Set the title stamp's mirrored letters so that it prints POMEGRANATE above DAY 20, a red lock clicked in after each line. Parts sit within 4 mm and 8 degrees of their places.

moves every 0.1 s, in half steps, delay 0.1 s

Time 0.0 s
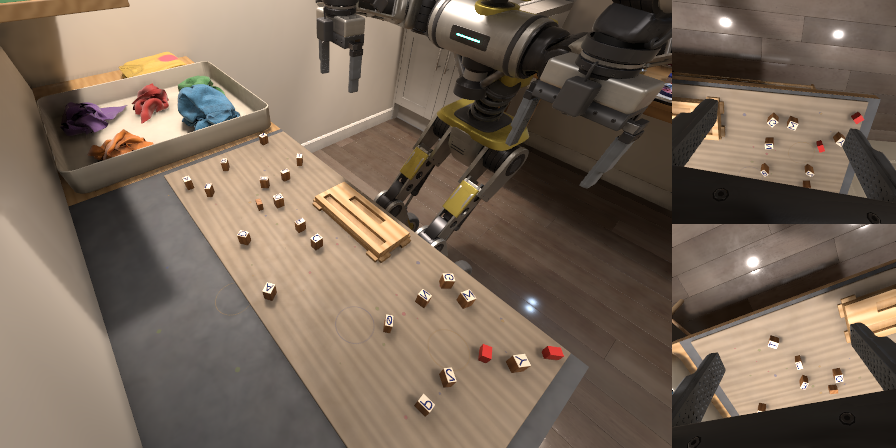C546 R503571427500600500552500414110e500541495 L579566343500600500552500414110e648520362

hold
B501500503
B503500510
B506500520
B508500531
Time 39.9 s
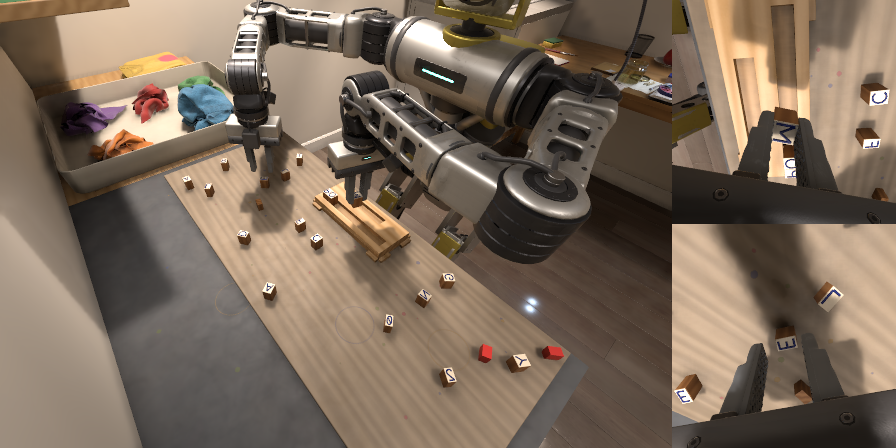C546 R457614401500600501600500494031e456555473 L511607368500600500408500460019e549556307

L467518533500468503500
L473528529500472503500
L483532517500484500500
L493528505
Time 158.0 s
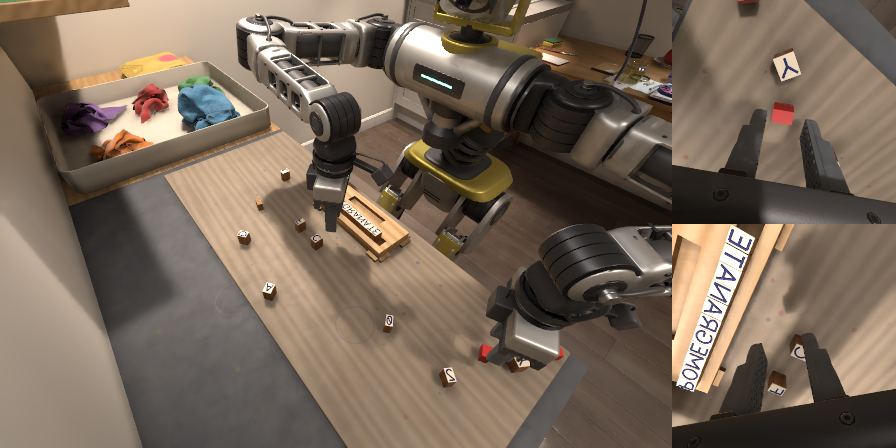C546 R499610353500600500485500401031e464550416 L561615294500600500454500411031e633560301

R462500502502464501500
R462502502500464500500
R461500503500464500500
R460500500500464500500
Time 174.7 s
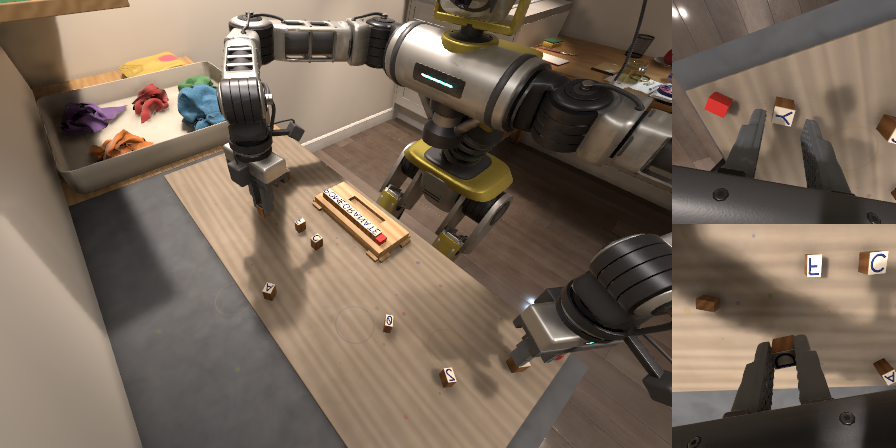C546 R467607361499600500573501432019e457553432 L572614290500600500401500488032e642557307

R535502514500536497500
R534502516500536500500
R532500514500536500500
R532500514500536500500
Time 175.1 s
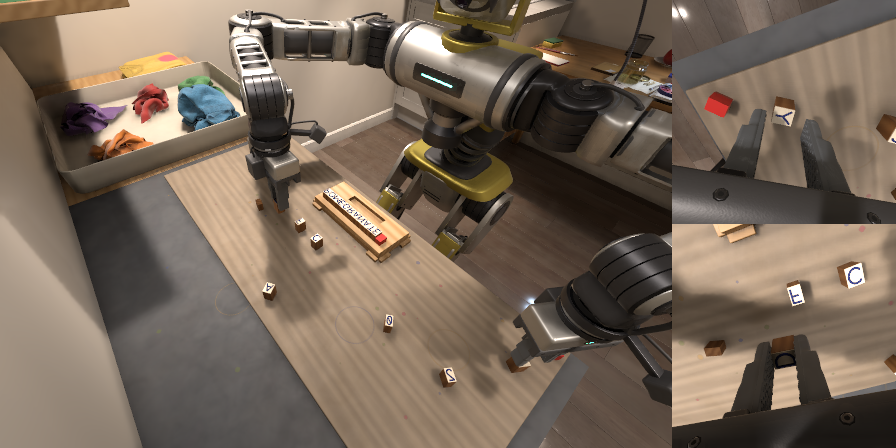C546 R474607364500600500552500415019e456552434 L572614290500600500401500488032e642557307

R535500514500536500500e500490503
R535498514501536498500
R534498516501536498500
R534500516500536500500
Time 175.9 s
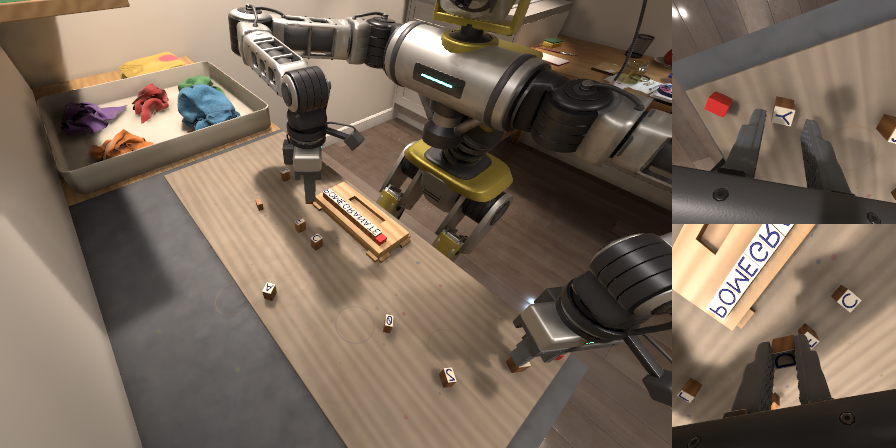C546 R489607370499600500499500400019e456550434 L572614290500600500401500488032e642557307

R535500514498536499500
R534500513498536499500
R532500514501536498500
R534500516501536498500
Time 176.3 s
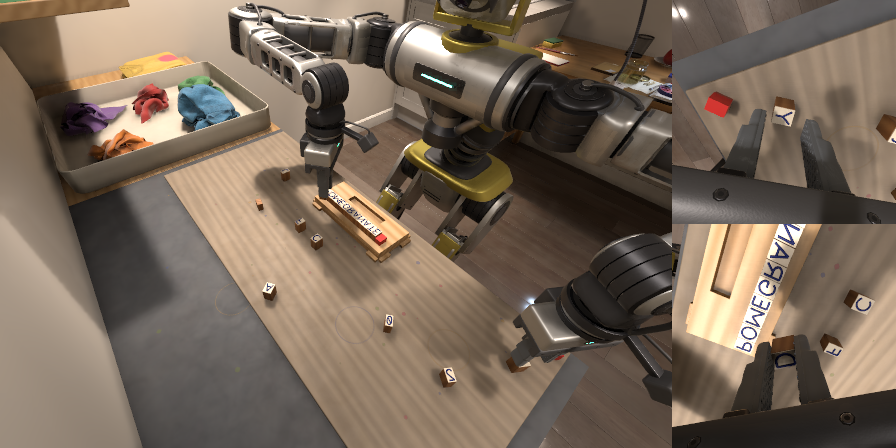C546 R497607373500600499472499404019e457549433 L572614290500600500401500488032e642557307

R534502516500536500500
R534502516500536500500e506486490
R534502516500536500500
R534504516500536500500
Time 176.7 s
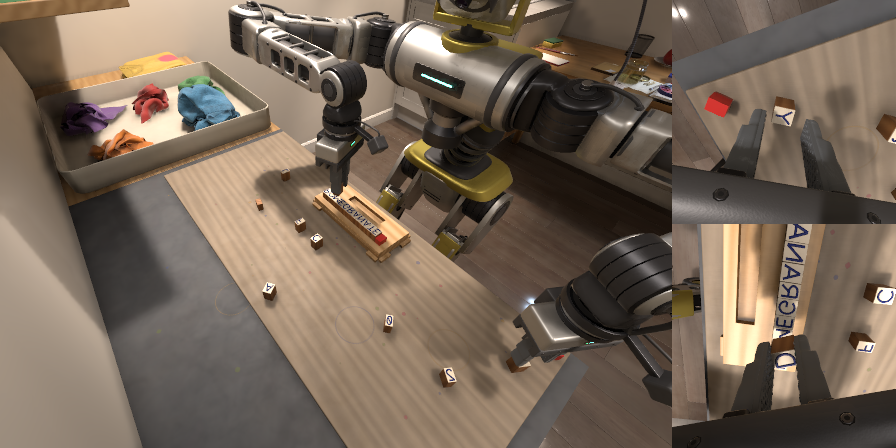C546 R504607376500600500447500415019e457547431 L572614290500600500401500488032e642558307

R532508514500536500500
R529520512500532500500
R525530511500526500500
R515534507501516498500
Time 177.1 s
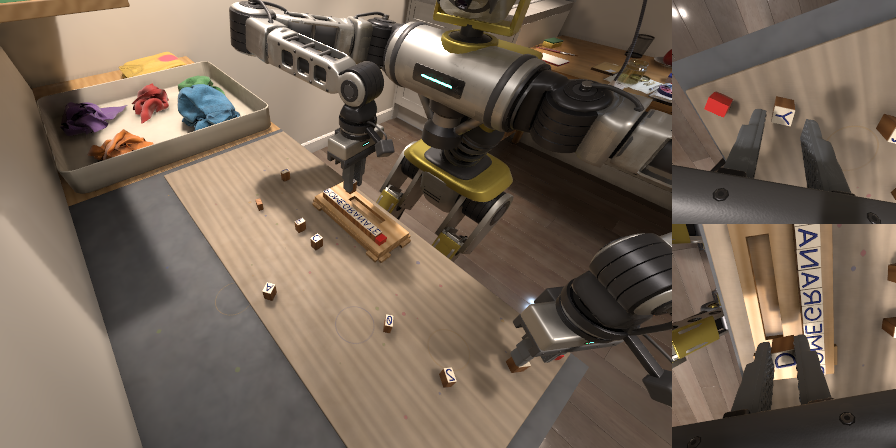C546 R512609379499600500426499432019e459547428 L572614290500600500401500488032e642558307

R506530502
R500518500
hold
hold
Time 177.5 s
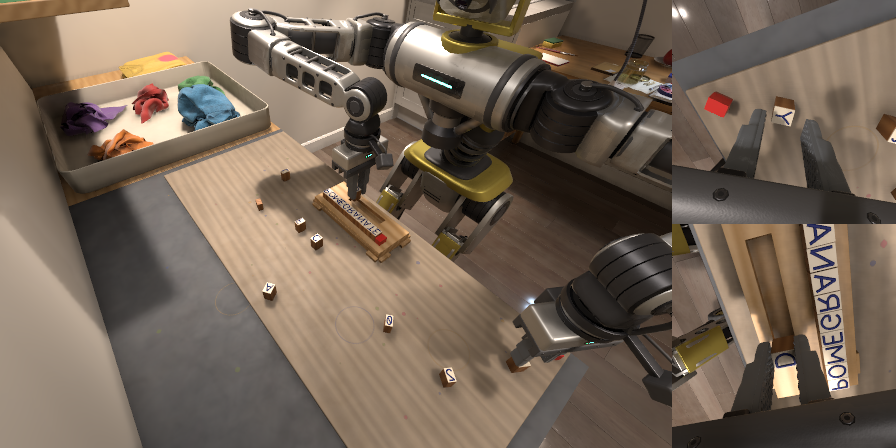C546 R514615380500600500422500438019e459550426 L572614290500600500401500488032e642558307

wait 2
R501502498499500502500
R500504500
R500506500
hold
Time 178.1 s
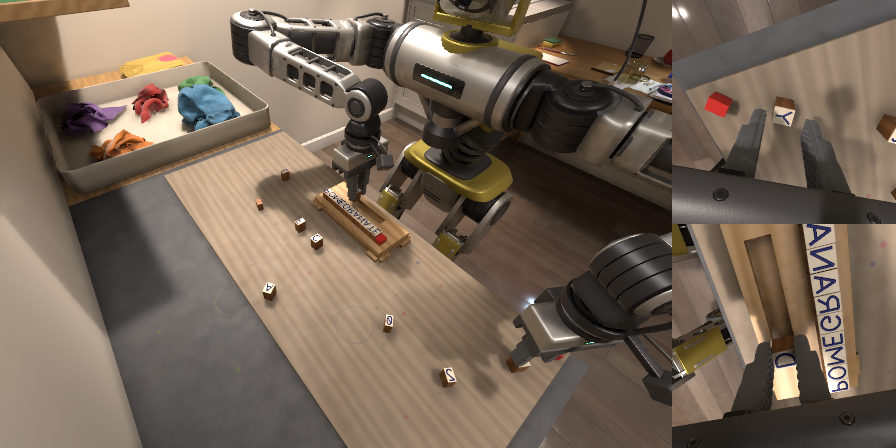C546 R514616380499600500422499438019e459550426 L572614290500600500401500488032e642558307

R500504500
R499504502
R499506502
R499506502
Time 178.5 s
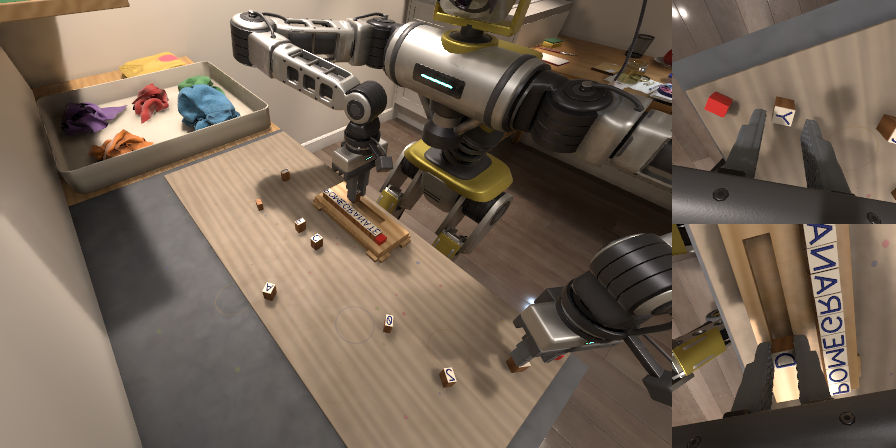C546 R513617380499600500422499438019e459551426 L572614290500600500401500488032e642558307

R499508502
R500508500
R500506500
R499504502
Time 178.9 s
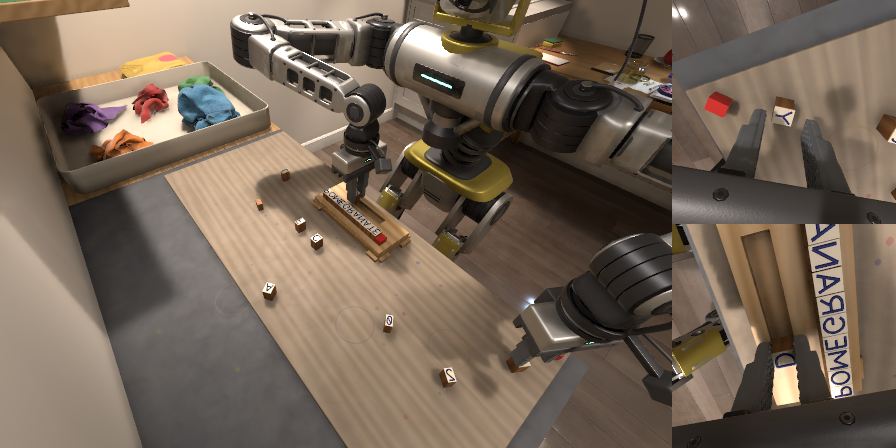C546 R513618381499600500422499438019e459552426 L572614290500600500401500488032e642558307

hold
hold
R499500502
hold
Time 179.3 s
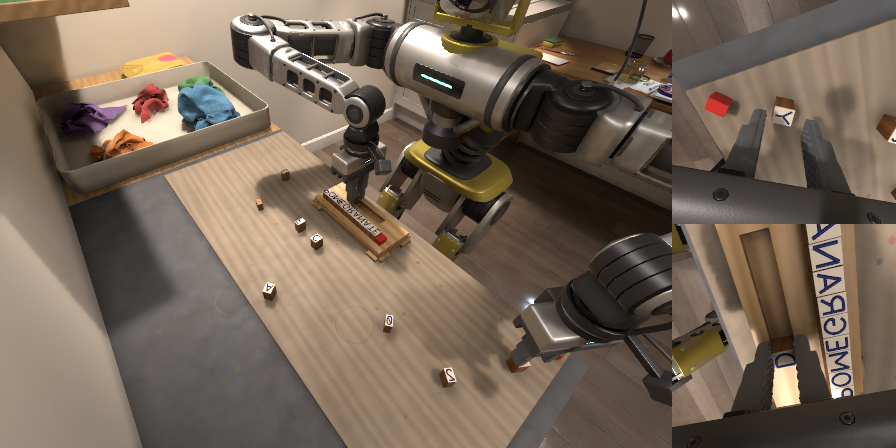C546 R513619381499600500422499438019e459552426 L572614290500600500401500488032e642558307

R497500503
hold
R499500502
hold
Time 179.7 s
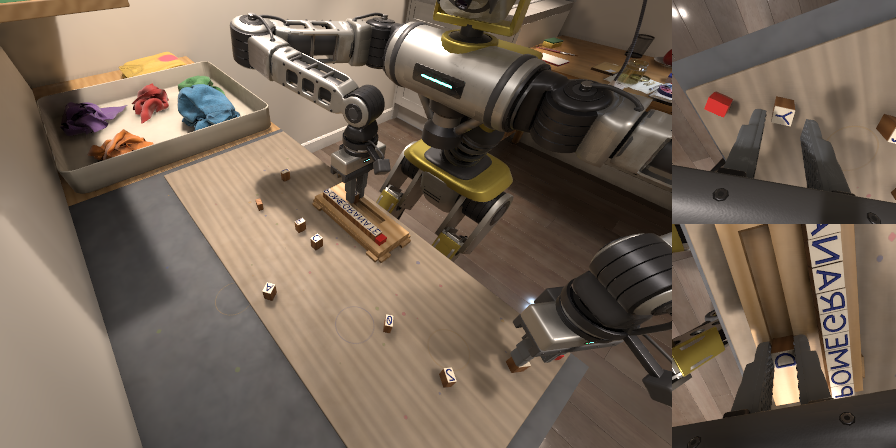C546 R513619381499600500422499438019e458552427 L572614290500600500401500488032e642558307

R499500502
hold
R497500503
hold
R500500500
hold
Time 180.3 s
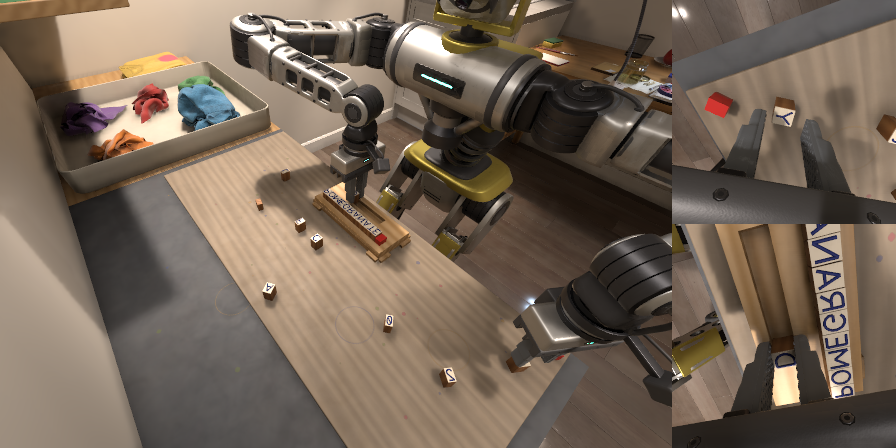C546 R513619381500600499422499438019e458552427 L572614290500600500401500488032e642558307

hold
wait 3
R500500500500500500514
R500500500500500500508
hold
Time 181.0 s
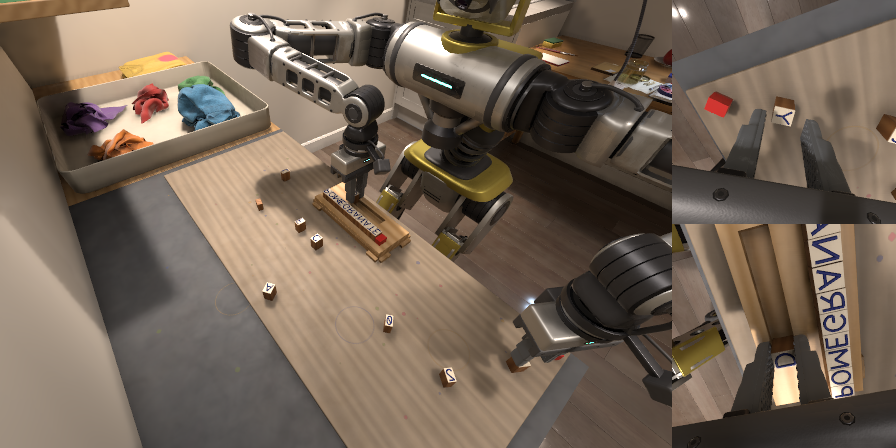C546 R513619381499600500422499438020e458552427 L572614290500600500401500488032e642558307

hold
R500498500
R500488500
R500474500
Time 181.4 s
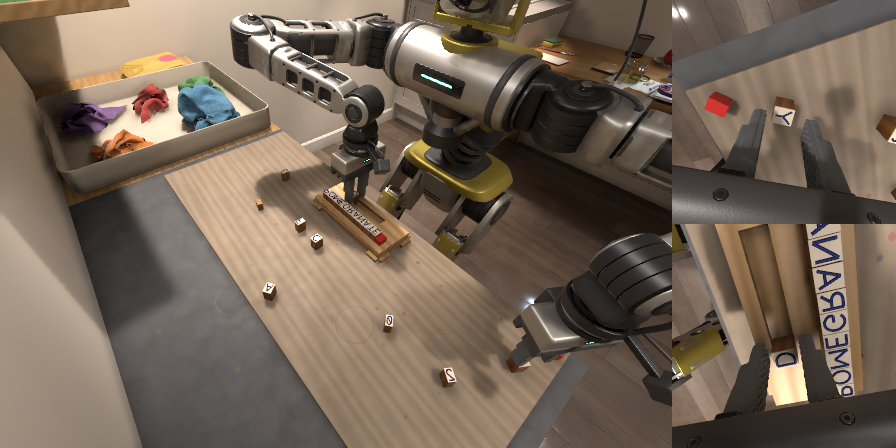C546 R513619381499600500422499438027e458552427 L572614290500600500401500488032e642558307

R497460495500498500500
R490454484501496498500
R471464460501490498500
R456478437500482500504
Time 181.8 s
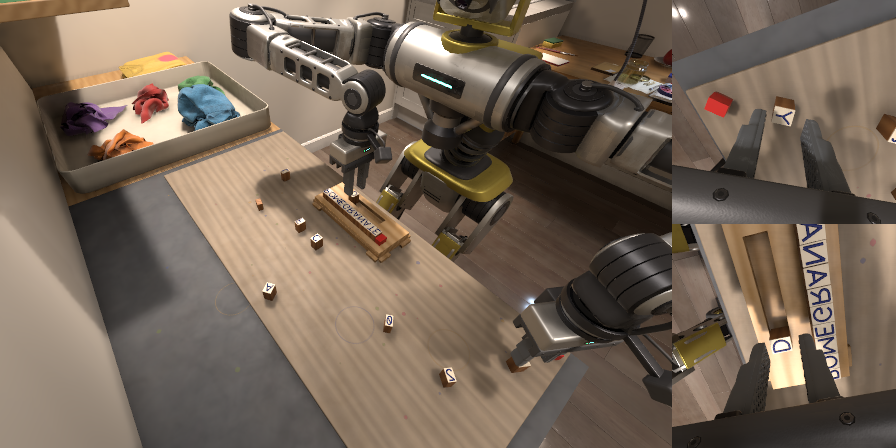C546 R512611380500600500423500437027e459548428 L572614290500600500401500488032e642558307

R451490425500478500500
R451498422500478500500
R448502422499478502500
R447502421499478502500
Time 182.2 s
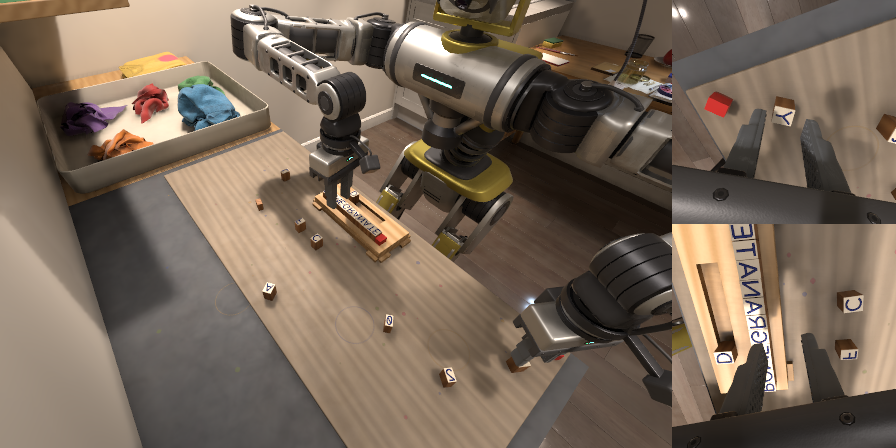C546 R502608364500600500433501426031e460549423 L572614290500600500401500488032e642558307

R447500421500478500500
R447500421500478500504
R448500422499478502500
R448502422499478502497
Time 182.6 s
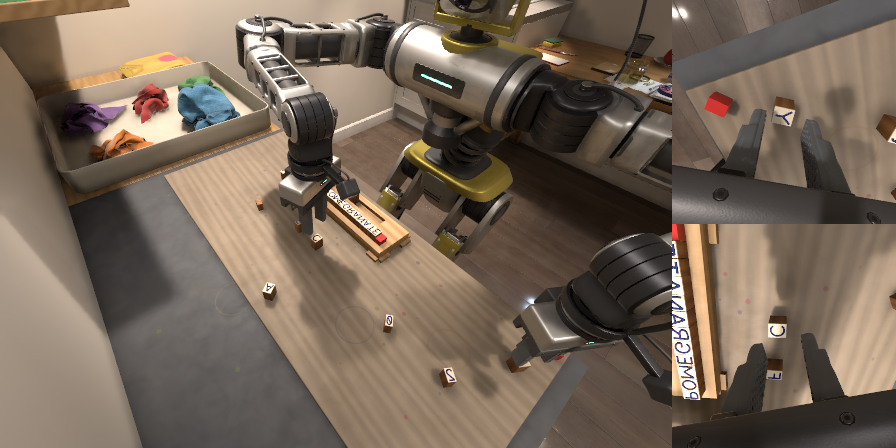C546 R490608347501600501446501416035e464551415 L572614290500600500401500488032e642558307

R447502421499478502500
R448506422497480500500
R453514432497482500500
R458522441499484502500
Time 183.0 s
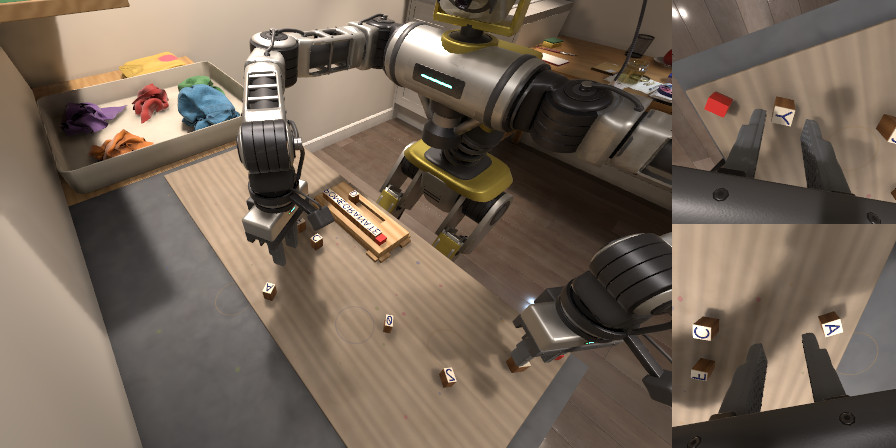C546 R478608330501600501461501408032e474553402 L572614290500600500401500488032e642558307

R474526462497488503500
R490528484
R495518496
hold
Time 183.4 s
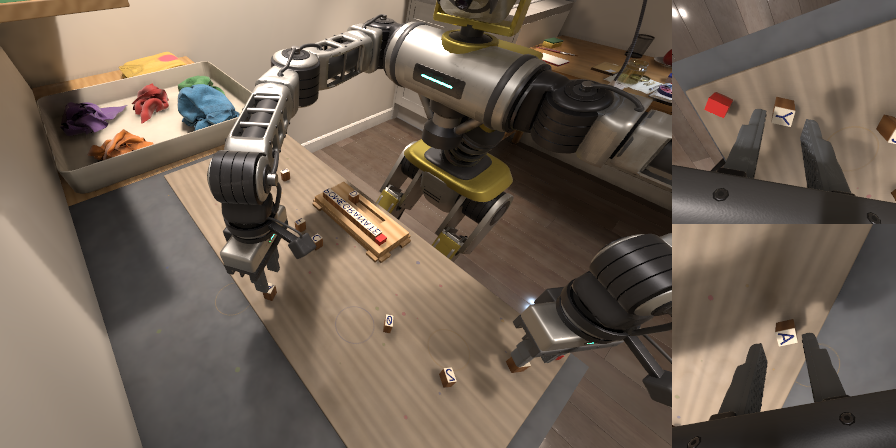C546 R472613322500600500469500405032e483557394 L572614290500600500401500488032e642558307

hold
hold
R501512498502500501500
R503526497
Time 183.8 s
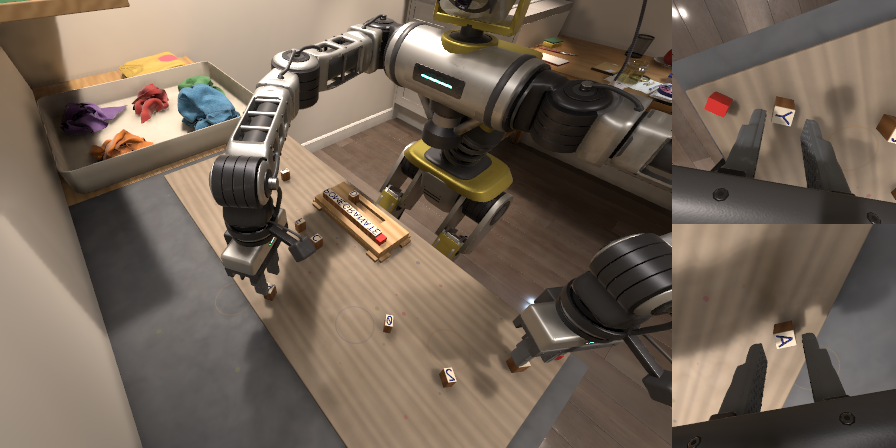C546 R472614322500600499469499405032e483558394 L572614290500600500401500488032e642558307

R503532500
R500532500
R500524500
R500514500
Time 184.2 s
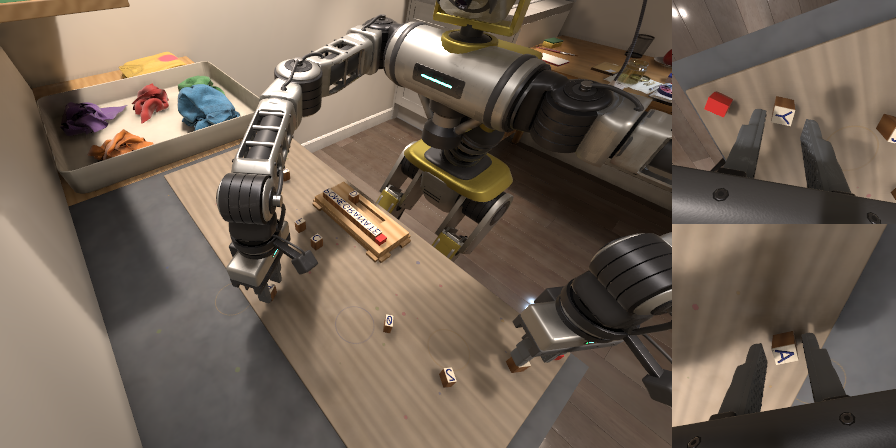C546 R472621322499600500469500405032e484561393 L572614290500600500401500488032e642558307

hold
R500502500
R500500500500500500468
hold
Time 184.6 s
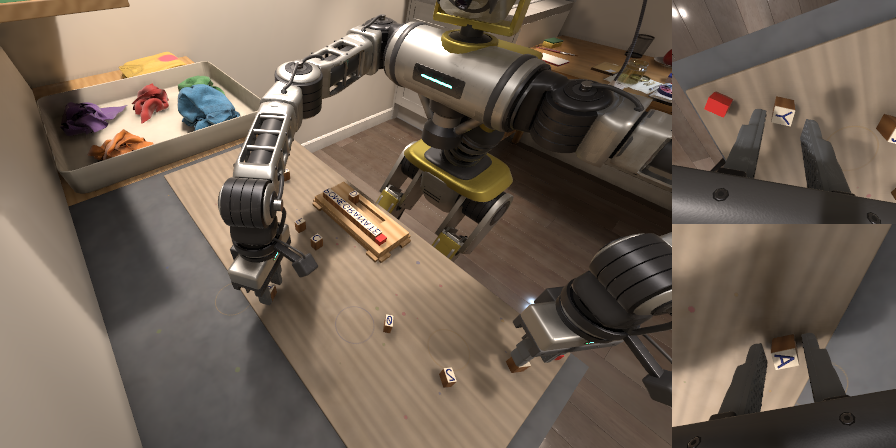C546 R472622322499600500469500405032e484562393 L572614290500600500401500488032e642558307

hold
hold
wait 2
R500490500
R500476500
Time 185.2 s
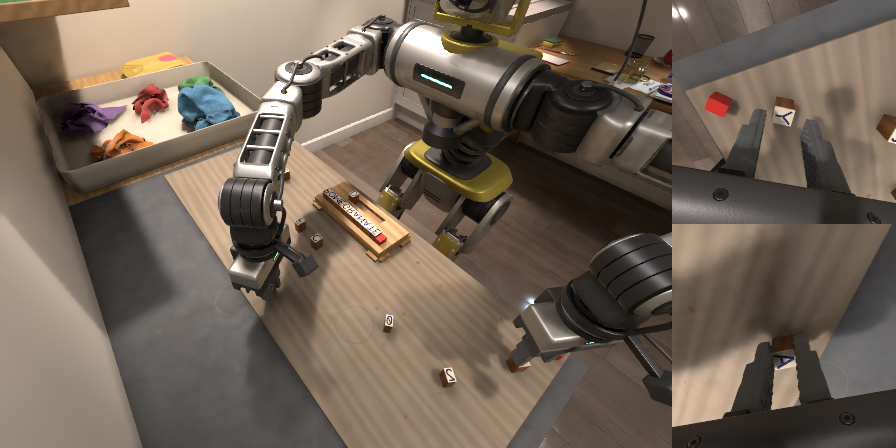C546 R472622322499600500469500405019e484562393 L572614290500600500401500488032e642558307

R500460500
R503450503
R511448515500504500500
R521452528501508498500
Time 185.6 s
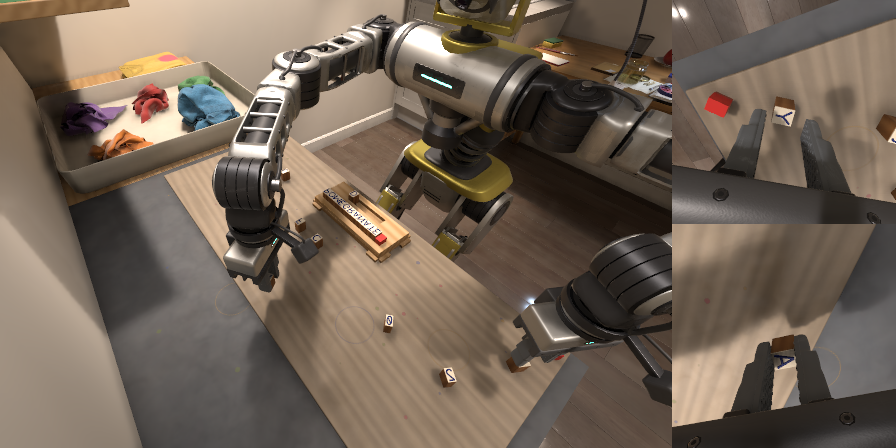C546 R473613322499600500469500405019e483558393 L572614290500600500401500488032e642558307

R535464545501514498500
R549478563500520500500
R554488572500522500500
R557496575501522498500e459484554
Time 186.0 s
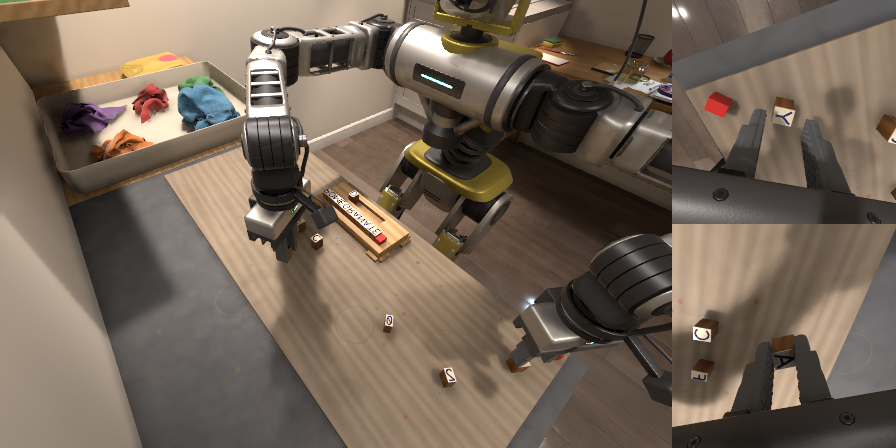C546 R482606333499600500457499410019e473552403 L572614290500600500401500488032e642558307

R560500574501522498500
R560502574501524498500
R559502573501524498500
R559502573501522498500
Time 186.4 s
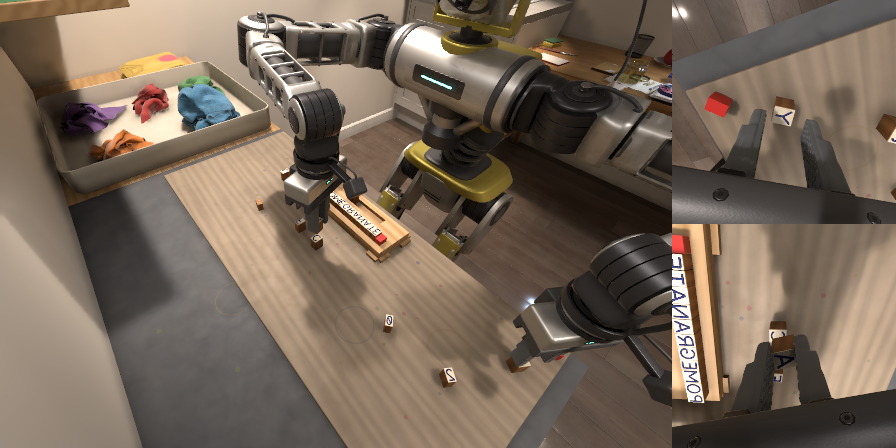C546 R495606350499600500442499418019e465549414 L572614290500600500401500488032e642558307

R560500574501522498500
R560500574501522498500
R559504573501524498500
R557510569501522498500
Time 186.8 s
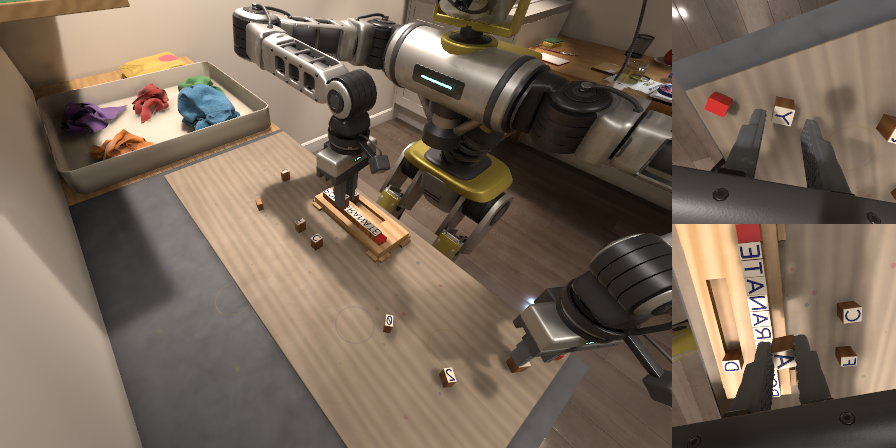C546 R508606366499600500430500429019e462547421 L572614290500600500401500488032e642558307

R546524554501516498500
R531536537500512500500
R516538519
R506530505
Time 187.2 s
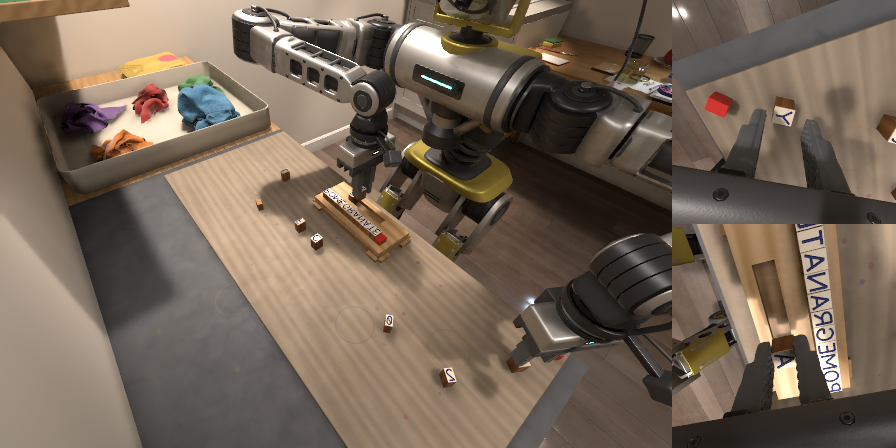C546 R516612377499600500422499438019e461548422 L572614290500600500401500488032e642558307

R503516500
R500506500
Re500494500
hold
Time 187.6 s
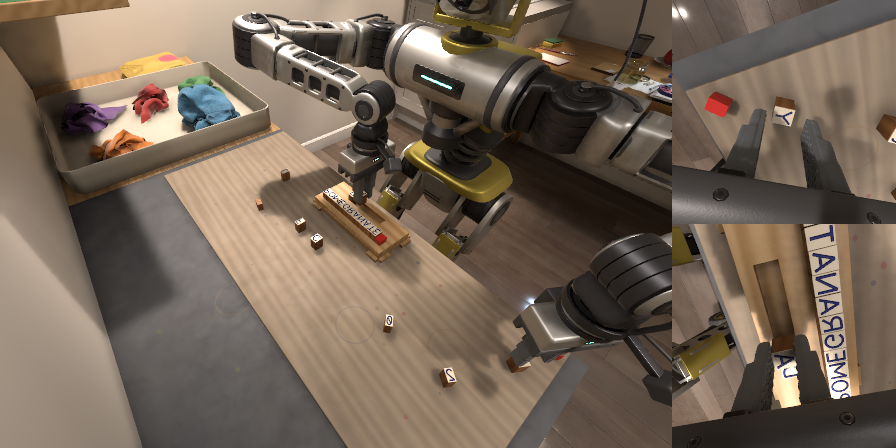C546 R517615377500600500422500438019e461550421 L572614290500600500401500488032e642558307

hold
hold
R498502499
R497504497
R498506499
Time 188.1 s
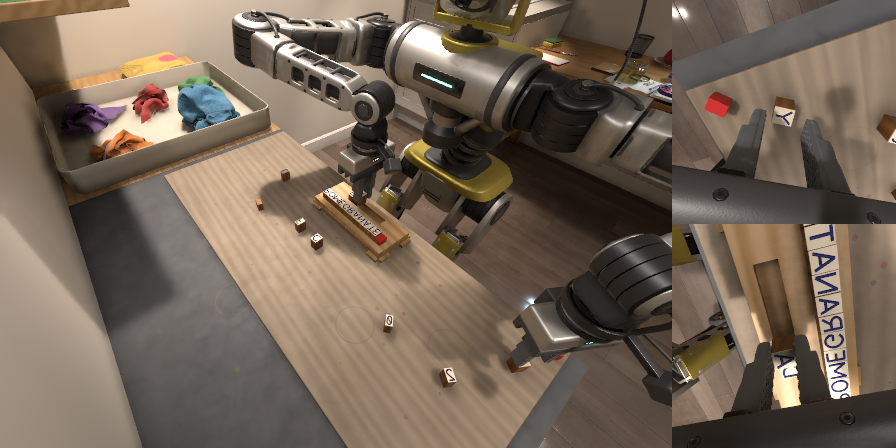C546 R517615377500600500422500438019e461550421 L572614290500600500401500488032e642557307

hold
R499504502
R499504502
R499504502
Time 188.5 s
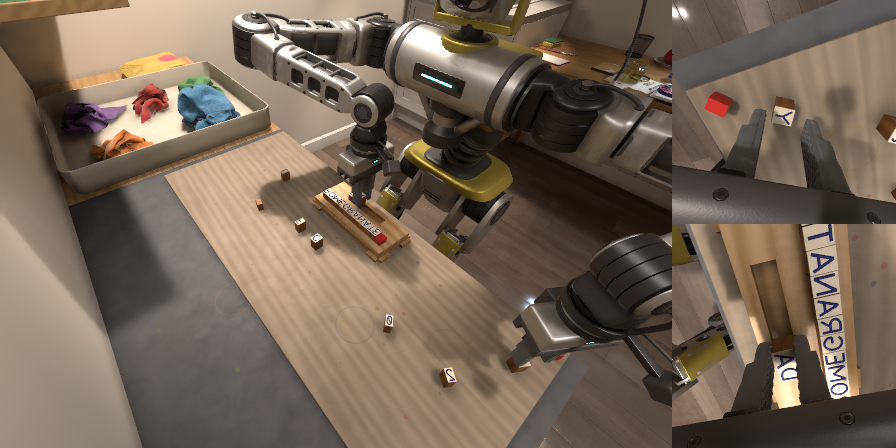C546 R516616377500600500422500438019e461550422 L572614290500600500401500488032e642557307

R499506502
R499508502
R500500500
R500494497
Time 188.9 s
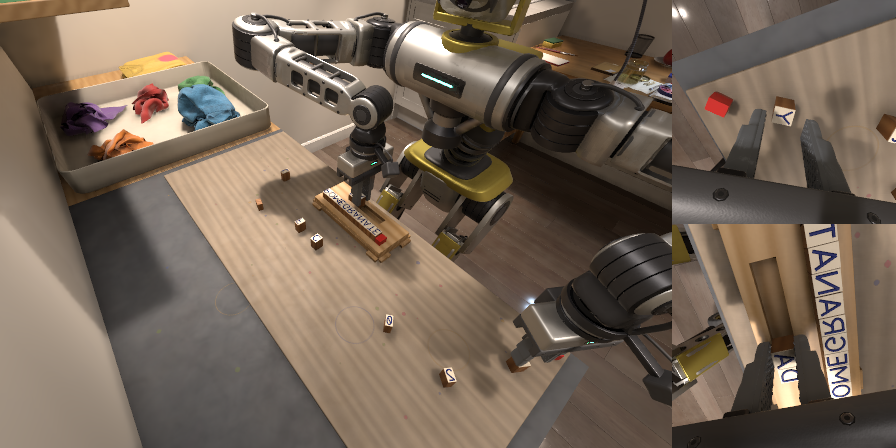C546 R516617377500600500422500438019e461551422 L572614290500600500401500488032e642557307

hold
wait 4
R500502500
hold
R500506500
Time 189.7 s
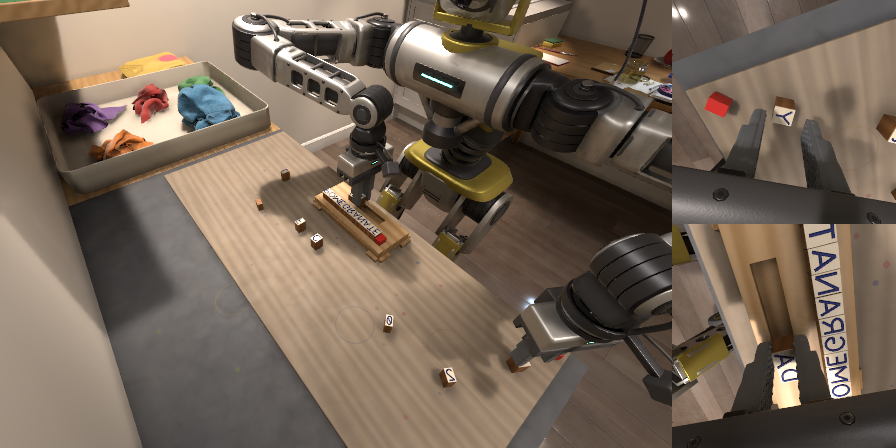C546 R516617377500600500422500438019e461551422 L572614290500600500401500488032e642557307

R499508502
R499508502
R497506503
R497504503
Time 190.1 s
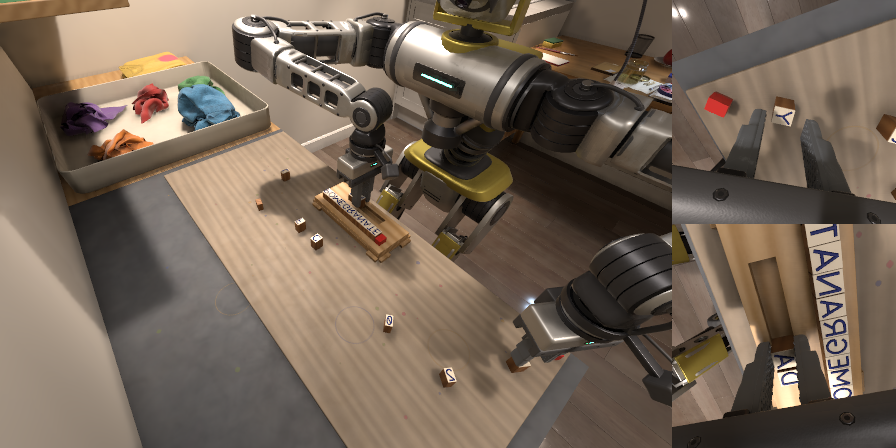C546 R516618377500600500422500438019e461552422 L572614290500600500401500488032e642557307

hold
R499502502
R499500502
R499500502
hold
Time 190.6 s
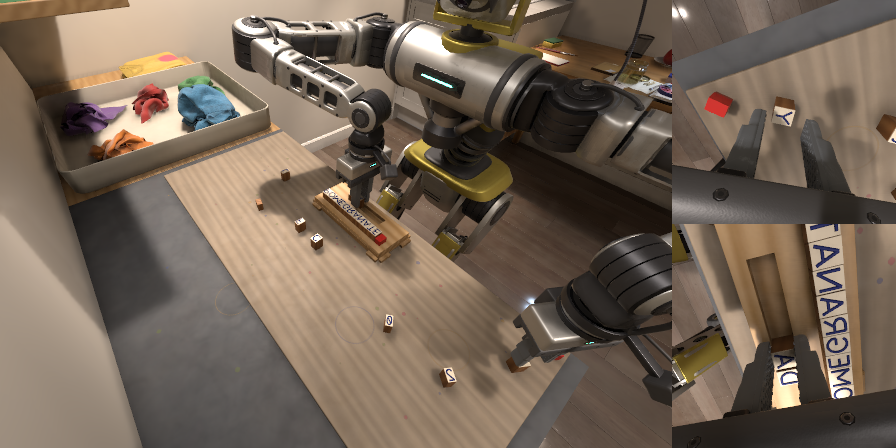C546 R516619378500600500422500438019e460552422 L572614290500600500401500488032e642557307

R499500502
hold
R499500502
R499500502
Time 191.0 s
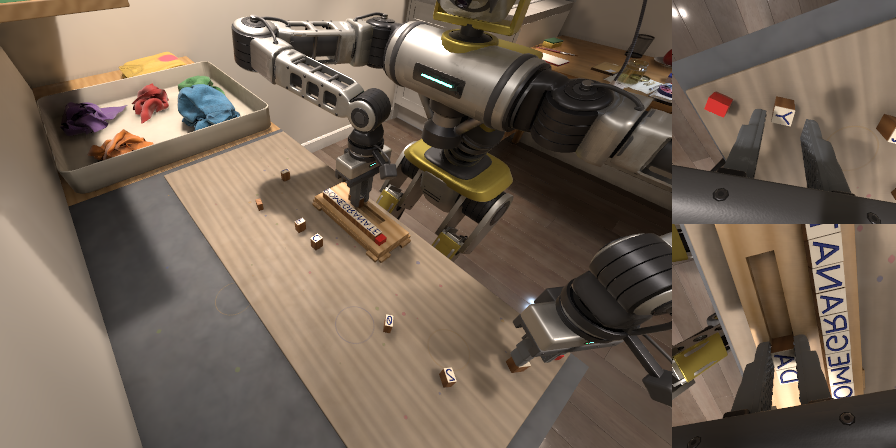C546 R515619378500600500422500438019e460552423 L572614290500600500401500488032e642557307

R499500502
R497500503
hold
hold
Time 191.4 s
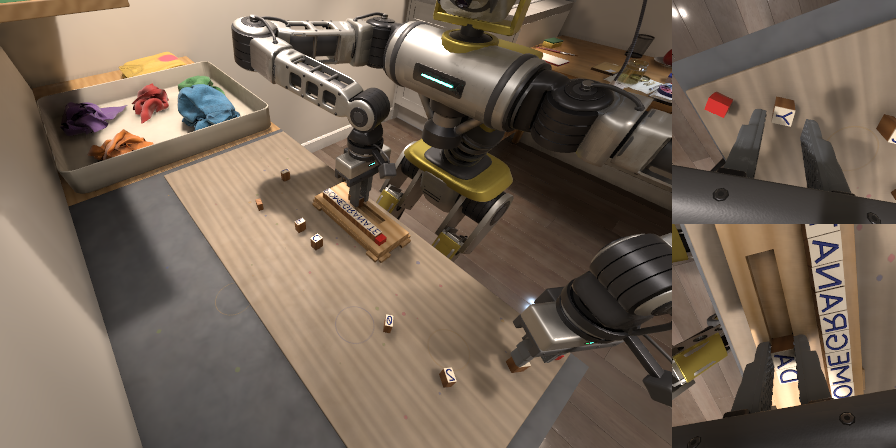C546 R515619378500600500422500438019e460552423 L572614290500600500401500488032e642557307

R500500500
hold
hold
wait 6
R500500500500500500514
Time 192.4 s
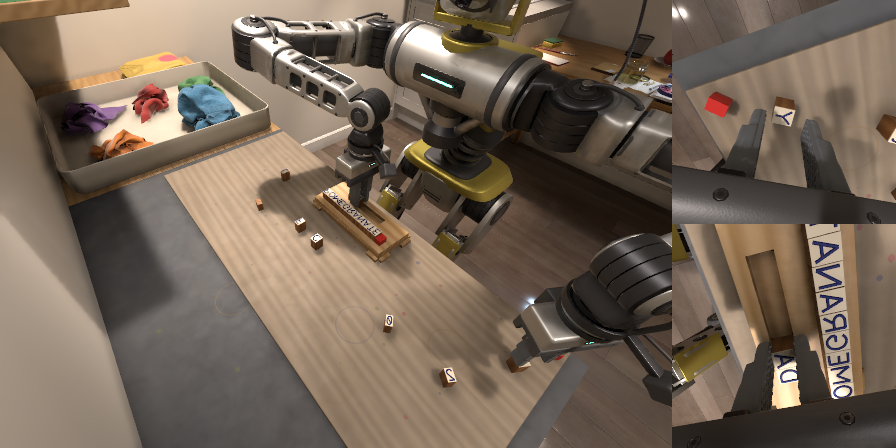C546 R515619378500600500422500438019e460552423 L572614290500600500401500488032e642557307

R500500500500500500508
hold
hold
R500498500
R500488500
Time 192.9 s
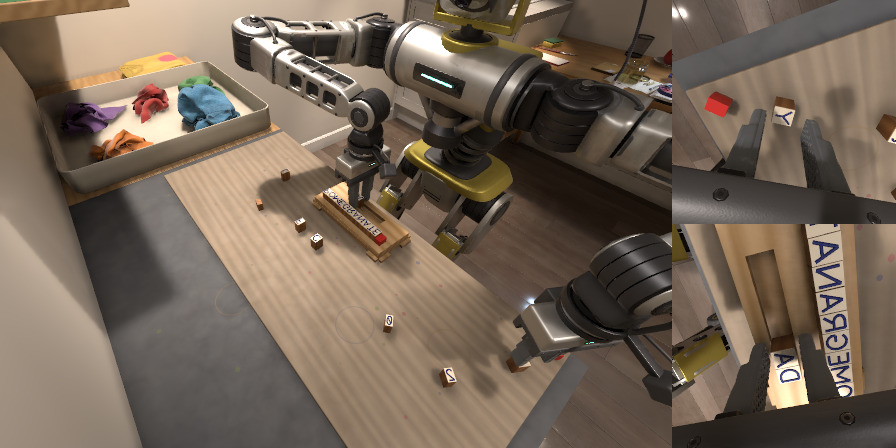C546 R515619378500600500422500438027e460552423 L572614290500600500401500488032e642557307

R498476499
R493462499500496500500
R486454501500490500500
R471464504500478500500
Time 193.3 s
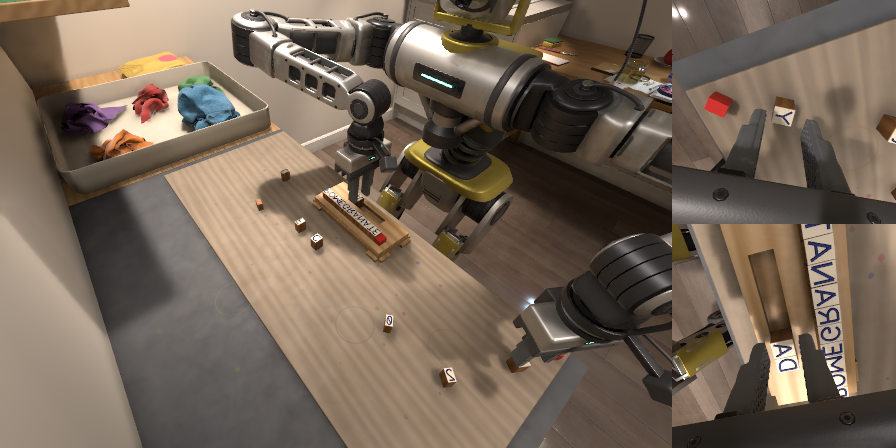C546 R515614378500600500423500437027e460549424 L572614290500600500401500488032e642557307

R456480502501470498500
R451490503501466498500
R451494503502466501504
R451498503500466500500
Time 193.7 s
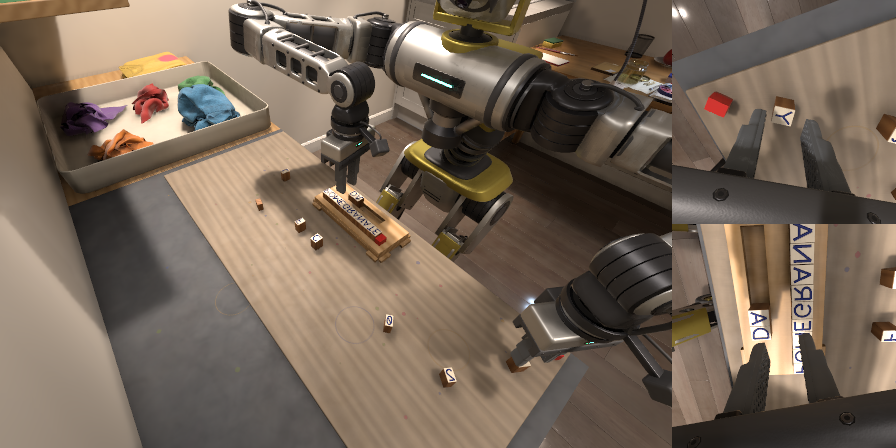C546 R506608379500600500437500422027e457548432 L572614290500600500401500488032e642557307

R451500503500466500500
R451500503500466500500
R451500503500466500500
R451500503500466500500
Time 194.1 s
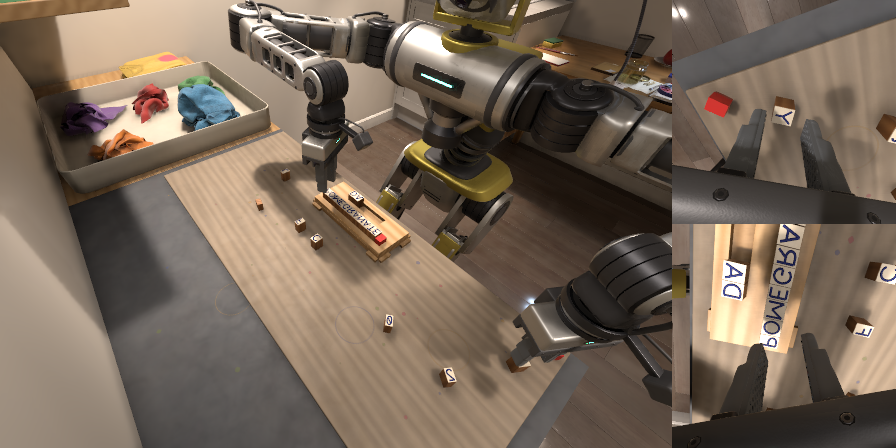C546 R495608379500600500459500409031e455549439 L572614290500600500401500488032e642557307

R451500503499466502500
R451502503499464502500
R449502501502464501500
R449500501502466501500
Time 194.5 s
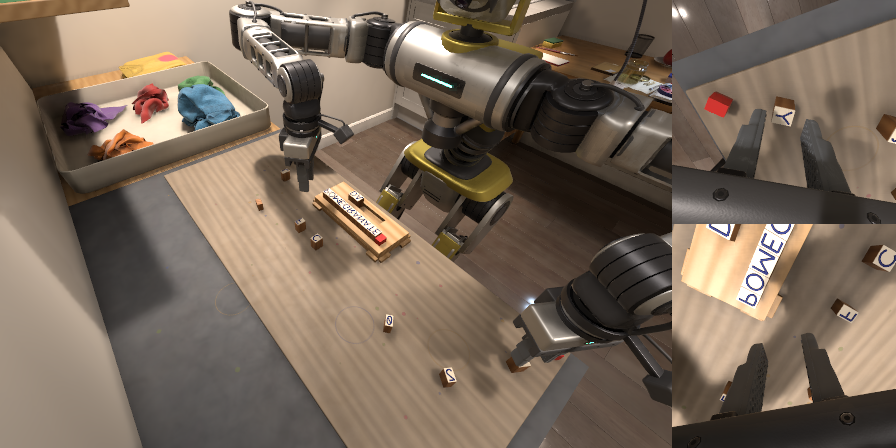C546 R484608380500600500485500401031e454551446 L572614290500600500401500488032e642557307

R449500501500466500500
R449500501500466500500
R449502501500466500500e500498516
R451504503500466500500
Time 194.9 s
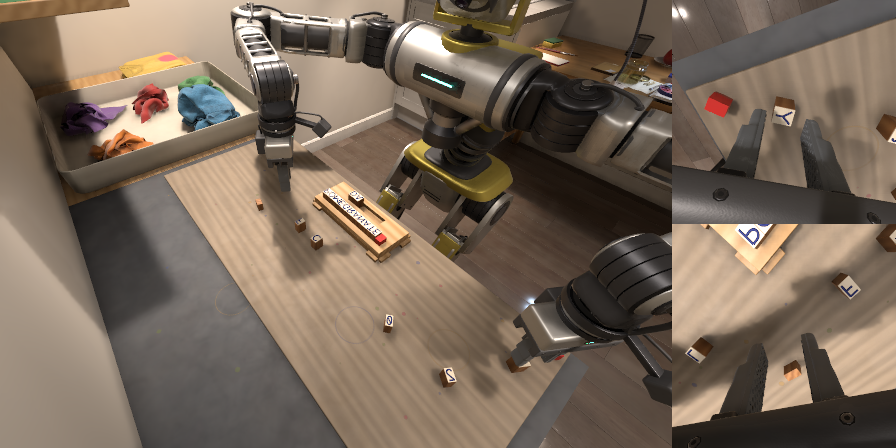C546 R473608381500600500511500401031e454552450 L572614290500600500401500488032e642557307

R452506501500466500500
R452518501500466500500
R456528502500470500500
R472530502499480502500
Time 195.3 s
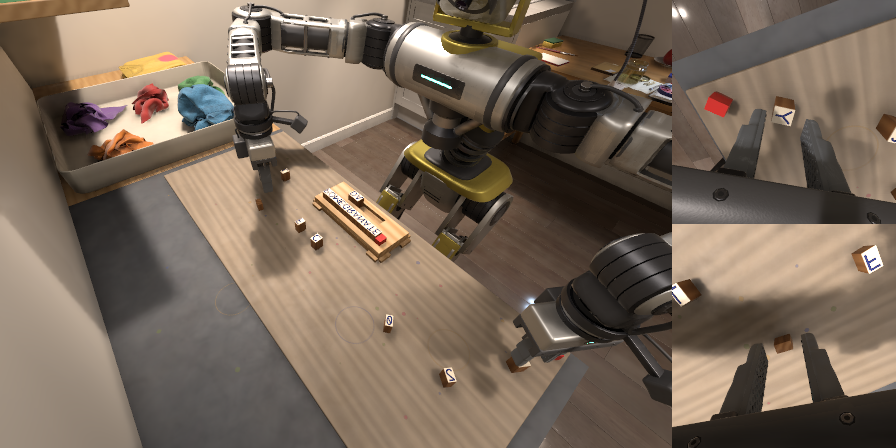C546 R462610381500600500536500407031e453553452 L572614290500600500401500488032e642558307

R490526499
R498516499
hold
hold
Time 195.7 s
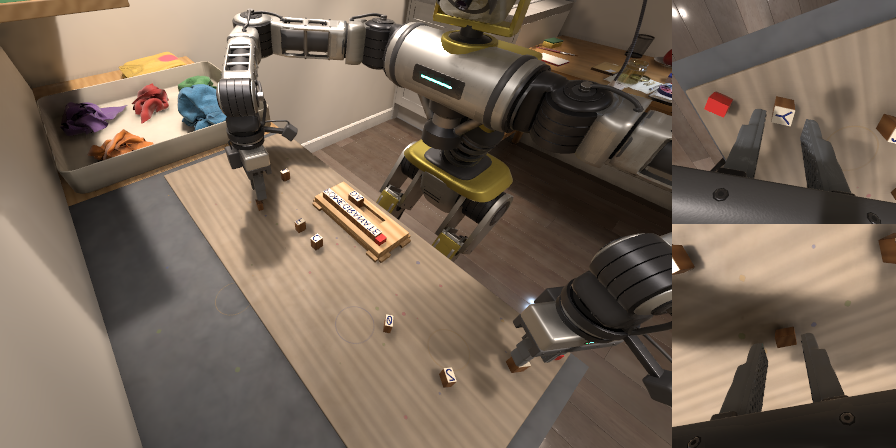C546 R458615381500600500544500410031e453556453 L572614290500600500401500488032e642558307

hold
L499512502
L499526502
L499532502
